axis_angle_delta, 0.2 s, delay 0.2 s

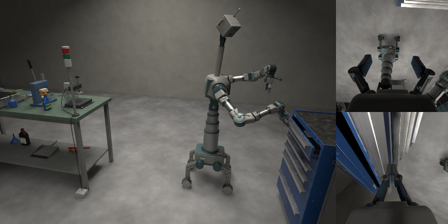R 620 -352 38, 51 30 -81, -85 0 -53, 0. L 486 -52 235, 0 0 -100, 0 -100 0, 96. Base. Camera 26 -2216 776, -21 91 -35, 97 23 1

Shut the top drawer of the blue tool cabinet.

right position: 4.4 0.0 0.1; rotation: -0.09 -0.99 -0.13 2.2
left position: 0.0 0.0 0.0; rotation: -0.89 0.46 -0.06 0.1
